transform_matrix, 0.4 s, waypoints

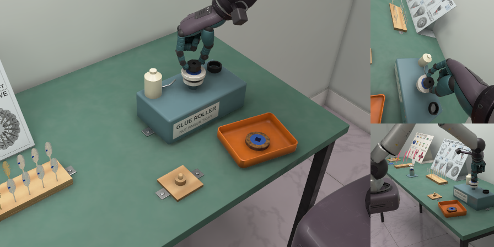R 616 61 146, 0 0 -100, 58 81 0, 10, tips 3 30 125, 28 64 126, 7 45 70, -10 42 61, -22 41 55. Camera -166 581 791, 63 -41 -66, -51 -86 4
matrix: -0.812 0.583 -0.005 0.616 0.583 0.812 0.003 0.061 0.006 0.000 -1.000 0.146; gripper: 0.010; thumb: 0.003 0.030 0.125; index: 0.028 0.064 0.126; middle: 0.007 0.045 0.070; ring: -0.010 0.042 0.061; little: -0.022 0.041 0.055

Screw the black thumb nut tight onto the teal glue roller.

matrix: -0.812 0.584 -0.005 0.615 0.584 0.812 0.001 0.060 0.005 -0.002 -1.000 0.146; gripper: 0.000; thumb: 0.020 0.040 0.121; index: 0.017 0.052 0.122; middle: 0.007 0.045 0.069; little: -0.022 0.041 0.056
